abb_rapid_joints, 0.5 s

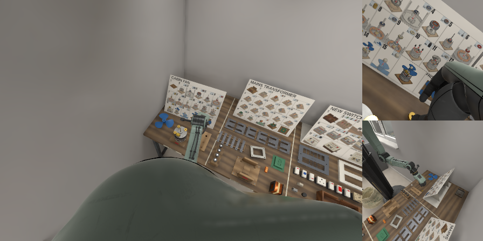R joints 31 9 85 -6 -60 14, 566 -291 112, 1 5 -100, 73 -69 -3, 16, tips 19 32 148, 21 81 150, 8 53 89, -13 48 80. Torso joints 834. Base. Head -17 57. Camera 97 -21 1001, 52 -16 -84, -30 -95 0
MoveAbsJ [31.2,9.4,85.3,-6.1,-59.7,14.5], vmax, fine, tool0;
g_MoveTo 15.8;
Set_thumb [19.5,32.0,148.4];
Set_index [20.6,81.0,149.9];
Set_middle [8.1,52.8,89.1];
Set_ring [-13.5,48.4,79.5];
Set_torso [834.2];
Set_base [0.0,0.0,0.0];
Set_head [-17.3,57.3];

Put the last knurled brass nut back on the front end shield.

MoveAbsJ [36.8,12.0,70.2,3.6,-44.9,3.7], vmax, fine, tool0;
g_MoveTo 15.3;
Set_thumb [19.6,32.3,148.5];
Set_index [20.5,80.8,149.8];
Set_middle [8.1,52.9,89.0];
Set_ring [-13.5,48.5,79.0];
